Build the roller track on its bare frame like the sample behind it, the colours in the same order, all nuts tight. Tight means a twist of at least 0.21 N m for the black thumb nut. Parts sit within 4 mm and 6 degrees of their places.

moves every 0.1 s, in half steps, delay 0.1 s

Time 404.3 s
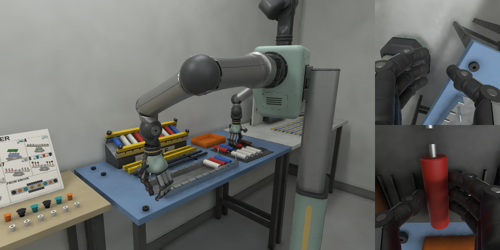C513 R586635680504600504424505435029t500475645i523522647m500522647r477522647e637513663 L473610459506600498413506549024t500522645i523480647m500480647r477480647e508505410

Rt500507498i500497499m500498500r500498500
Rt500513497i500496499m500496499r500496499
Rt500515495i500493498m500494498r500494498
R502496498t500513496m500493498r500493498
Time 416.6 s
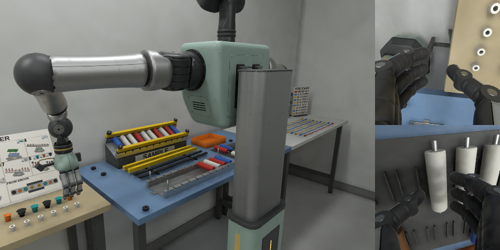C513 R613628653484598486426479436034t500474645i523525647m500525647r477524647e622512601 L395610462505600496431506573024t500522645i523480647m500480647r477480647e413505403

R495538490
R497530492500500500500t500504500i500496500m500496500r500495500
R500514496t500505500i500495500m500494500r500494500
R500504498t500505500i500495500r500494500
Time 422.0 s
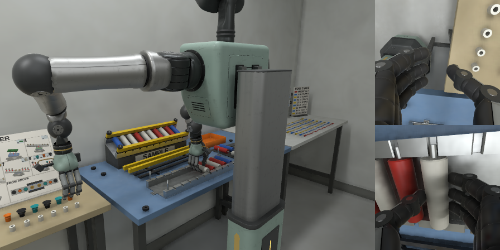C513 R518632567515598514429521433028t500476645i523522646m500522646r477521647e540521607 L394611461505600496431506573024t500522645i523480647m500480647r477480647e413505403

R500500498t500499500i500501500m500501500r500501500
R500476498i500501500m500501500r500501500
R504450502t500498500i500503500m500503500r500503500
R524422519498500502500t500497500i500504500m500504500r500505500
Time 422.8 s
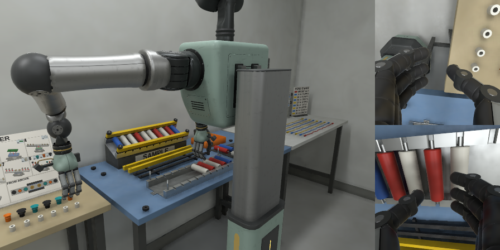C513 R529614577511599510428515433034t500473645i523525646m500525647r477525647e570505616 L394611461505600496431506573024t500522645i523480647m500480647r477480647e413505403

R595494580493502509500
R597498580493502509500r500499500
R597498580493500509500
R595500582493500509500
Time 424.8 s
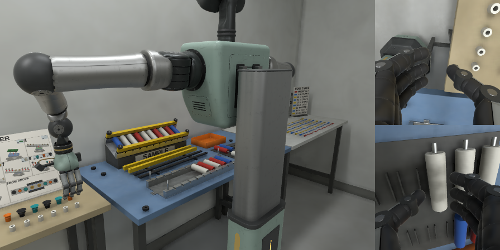C513 R604625645484598487425479437033t500474645i523524646m500524647r477524647e630509596 L395610461505600496431506573024t500522645i523480647m500480647r477480647e413505403

hold
hold
R500500496
hold
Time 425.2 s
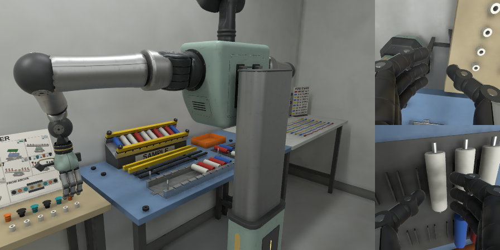C513 R604625645484598487425479437033t500474645i523524646m500524647r477524647e630509596 L395610462505600496431506573024t500522645i523480647m500480647r477480647e413505403

R500498496
hold
hold
R500508498
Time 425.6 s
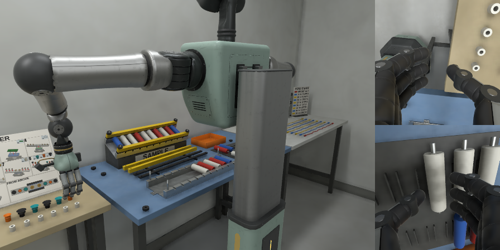C513 R604625645484598487425479437033t500474645i523524646m500524647r477524647e630509595 L395610461505600496431506573024t500522645i523480647m500480647r477480647e413505403

R498518496
R491530495
R487538495e479516512
R491534495
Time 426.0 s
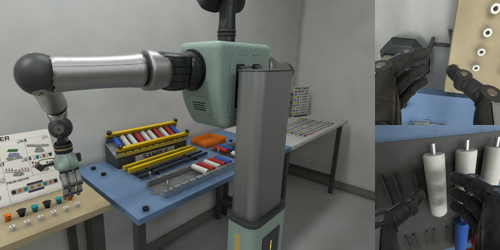C513 R602630644484598487425479437033t500474645i523524646m500524647r477524647e627510598 L395610461505600496431506573024t500522645i523480647m500480647r477480647e413505403

R497524494
hold
R502502496
hold
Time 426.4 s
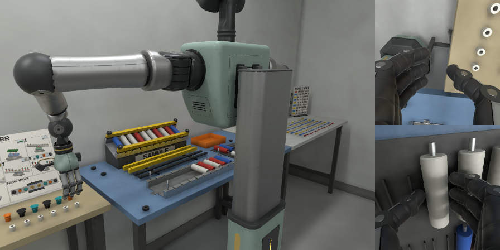C513 R602635644484598487425479437033t500474645i523524646m500524647r477524647e625512599 L395610462505600496431506573024t500522645i523480647m500480647r477480647e413505403

Rt500502500i500499500m500498500r500498500
Rt500505500i500496500m500495500r500494500
hold
Rt500505500i500496500m500495500r500498500
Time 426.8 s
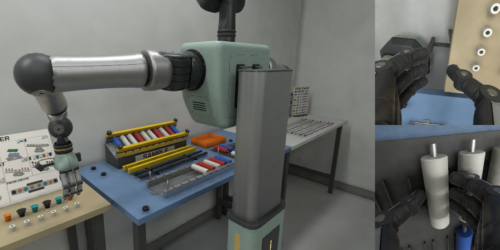C513 R602635644484598487425479437029t500476645i523523646m500522647r477522647e625512599 L395610461505600496431506573024t500522645i523480647m500480647r477480647e413505403

Rt500502499i500501500m500499499r500498499
Rt500506498i500498499m500497499r500496498
Rt500511496i500496499m500495498r500493498
R500500498t500514495i500493498m500493498r500492498
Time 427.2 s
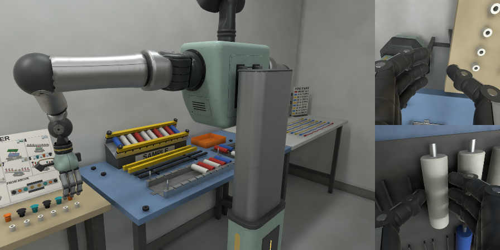C513 R602635644484598487425479437028t500477645i523522646m500522647r477521647e625512599 L395610461505600496431506573024t500522645i523480647m500480647r477480647e413505403

hold
Rm500493498
R500496498
R500476496t500512496
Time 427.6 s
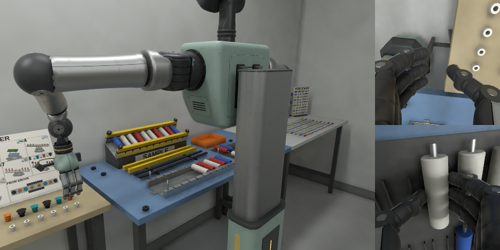C513 R602635644484598487425479437026t500477644i523522646m500521646r477521647e625512599 L395610461505600496431506573024t500522645i523480647m500480647r477480647e413505403

R495452492
R480426482502500498500
R462410468504500496500
R445416454504498496500
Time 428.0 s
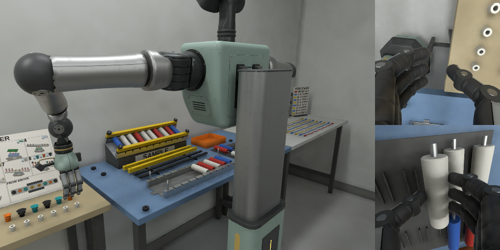C513 R597621640486598488425482436026t500477644i523522646m500521646r477521647e634508592 L395610462505600496431506573024t500522645i523480647m500480647r477480647e413505403

R431436441503498494500
R422466432505498493500
R418490429505498493500
R417498423505500491500
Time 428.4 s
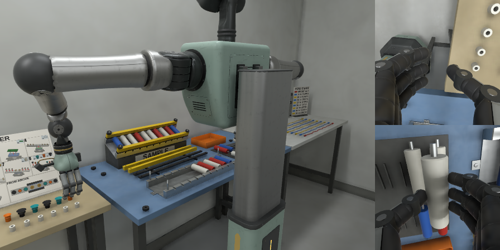C513 R581613626491599492425488435026t500477644i523522646m500521646r477521647e637507589 L395611461505600496431506573024t500522645i523480647m500480647r477480647e413505403

R419500422505500491500
R421500424507498493500
R423500426505498493500
R419496424505498493500
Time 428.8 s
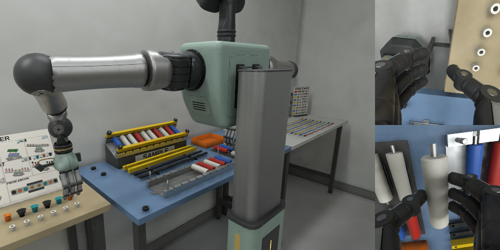C513 R565613610497600497425496434026t500477644i523522646m500521646r477521647e630508596 L395611461505600496431506573024t500522645i523480647m500480647r477480647e413505403

R417496425505498493500e416506561
R417498423507498493500e393504566
R418498427507498493500
R419500422505500491500
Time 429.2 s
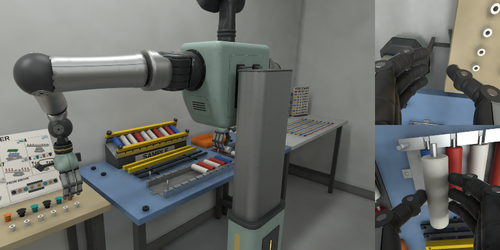C513 R547613594503600503426504432026t500477644i523522646m500521646r477521647e608509609 L394611461505600496431506573024t500522645i523480647m500480647r477480647e413505403

R419498424505500493500e340506548
R419498424507498493500e313484535
R422496426507498493500e304474513
R423500426507500493500e304474489
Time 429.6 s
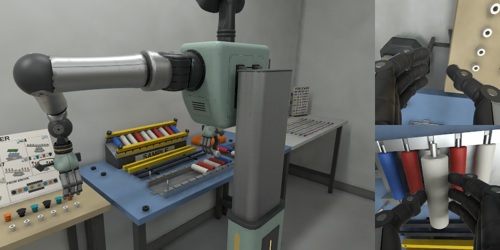C513 R529613578508599508427512432026t500477644i523522646m500521646r477521647e570507616 L394610461505600496431506573024t500522645i523480647m500480647r477480647e413505403

R423510426505500493500e314488472
R431534435505500493500e336506452 Le499500506
R438554444505498493500e365528446
R451556457504498496500e404540450
